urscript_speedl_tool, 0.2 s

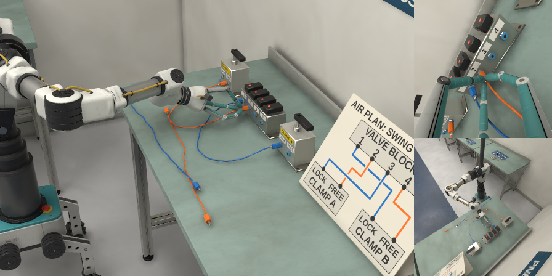R 96 1017 1706, 85 41 33, -38 91 -15, 3, tips 0 -2 197, 8 7 199, -9 7 199. Base. Camera 1947, -1 56 83, 100 1 0

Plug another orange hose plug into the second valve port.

speedl(in_tool([-0.002, 0.028, -0.031, 0.00, 0.00, 0.00]), a=5)
rq_move(255)
set_thumb([0.000, 0.000, 0.000])
set_index([0.000, 0.000, 0.000])
set_middle([0.000, 0.000, 0.000])
set_base([0.000, 0.000, 0.00])
